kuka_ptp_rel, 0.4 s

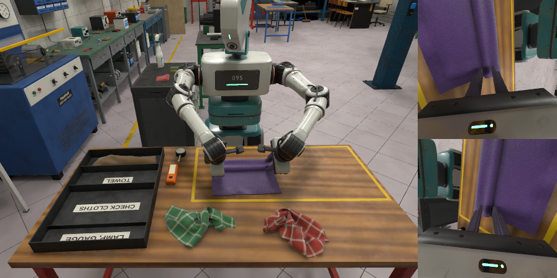R joints 95 4 -123 41 -38 105 -59, 455 -90 867, -63 7 -78, 78 3 -63, 30. L joints 90 14 -105 51 -53 107 -49, 448 118 868, -62 -10 -78, -78 -3 62, 27. Torso joints 303. Base. Camera 1299 -106 1535, -85 -2 -53, -1 100 -2

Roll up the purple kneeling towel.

R: PTP_REL {A1 11.99, A2 10.73, A3 0.20, A4 29.48, A5 -6.55, A6 -20.31, A7 10.69}
R: GRIP(34.0)
L: PTP_REL {A1 7.24, A2 10.94, A3 0.63, A4 26.03, A5 -7.06, A6 -14.60, A7 10.99}
L: GRIP(34.6)
